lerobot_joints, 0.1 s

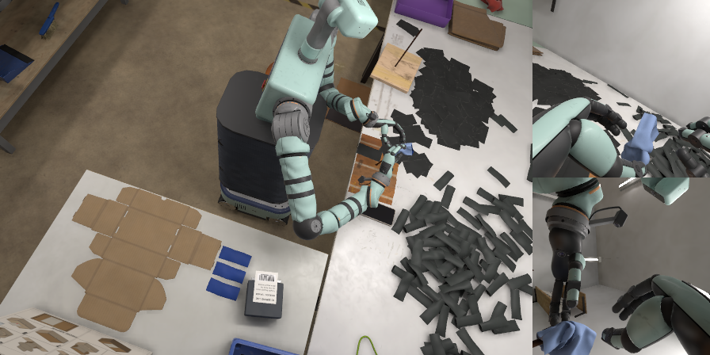R joints 40 62 -52 108 20 50 -12, 475 -97 980, 58 81 -12, -31 35 89, 22, tips 13 22 105, 18 57 105, 3 57 105. L joints 25 0 -45 123 -13 -93 144, 467 -38 945, 67 -65 -35, -69 -72 1, 46, tips 12 -10 104, 18 -69 105, 3 -69 105. Torso joints 204. Base. Camera 89 -830 1992, -4 42 -91, 95 29 10
{"right_j1.pos": 39.9, "right_j2.pos": 62.4, "right_j3.pos": -52.0, "right_j4.pos": 108.5, "right_j5.pos": 20.0, "right_j6.pos": 49.9, "right_j7.pos": -11.8, "right_grip.pos": 27, "right_thumb_x.pos": 12.6, "right_thumb_y.pos": 22.5, "right_thumb_z.pos": 104.5, "right_index_x.pos": 17.7, "right_index_y.pos": 56.7, "right_index_z.pos": 105.5, "right_middle_x.pos": 3.2, "right_middle_y.pos": 56.7, "right_middle_z.pos": 105.0, "left_j1.pos": 24.6, "left_j2.pos": 0.0, "left_j3.pos": -45.3, "left_j4.pos": 123.2, "left_j5.pos": -13.0, "left_j6.pos": -92.8, "left_j7.pos": 144.0, "left_grip.pos": 57, "left_thumb_x.pos": 12.3, "left_thumb_y.pos": -10.1, "left_thumb_z.pos": 104.1, "left_index_x.pos": 18.0, "left_index_y.pos": -69.0, "left_index_z.pos": 105.2, "left_middle_x.pos": 3.4, "left_middle_y.pos": -68.8, "left_middle_z.pos": 104.7, "t1.pos": 203.9, "forward.pos": 0.0, "left.pos": 0.0, "turn_left.pos": 0.0}

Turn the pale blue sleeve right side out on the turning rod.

{"right_j1.pos": 40.0, "right_j2.pos": 62.3, "right_j3.pos": -52.2, "right_j4.pos": 108.3, "right_j5.pos": 19.8, "right_j6.pos": 50.0, "right_j7.pos": -11.8, "right_grip.pos": 27, "right_thumb_x.pos": 12.7, "right_thumb_y.pos": 22.2, "right_thumb_z.pos": 104.6, "right_index_x.pos": 17.7, "right_index_y.pos": 56.7, "right_index_z.pos": 105.5, "right_middle_x.pos": 3.9, "right_middle_y.pos": 56.7, "right_middle_z.pos": 105.0, "left_j1.pos": 27.0, "left_j2.pos": -4.9, "left_j3.pos": -47.3, "left_j4.pos": 118.1, "left_j5.pos": -17.1, "left_j6.pos": -102.3, "left_j7.pos": 150.1, "left_grip.pos": 58, "left_thumb_x.pos": 12.3, "left_thumb_y.pos": -10.1, "left_thumb_z.pos": 105.1, "left_index_x.pos": 18.0, "left_index_y.pos": -68.0, "left_index_z.pos": 105.2, "left_middle_x.pos": 3.4, "left_middle_y.pos": -69.0, "left_middle_z.pos": 104.7, "t1.pos": 204.6, "forward.pos": 0.0, "left.pos": 0.0, "turn_left.pos": 0.0}
